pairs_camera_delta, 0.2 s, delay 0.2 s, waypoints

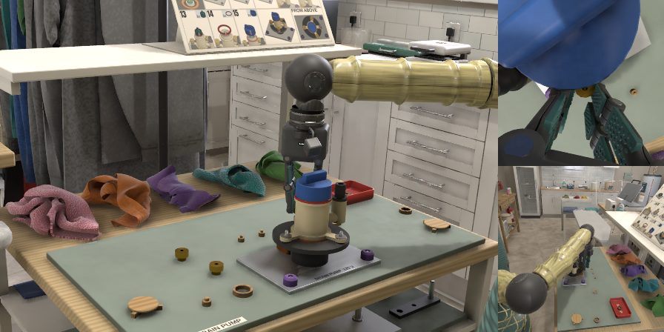R 98 65 1242, -4 96 29, -98 -10 19, 22. Camera 533, 3 -95 -30

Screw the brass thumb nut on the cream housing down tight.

position x=+5 y=+0 z=+0 rotation rx=-0.5 ry=+12.9 rz=+4.0 grip=-8
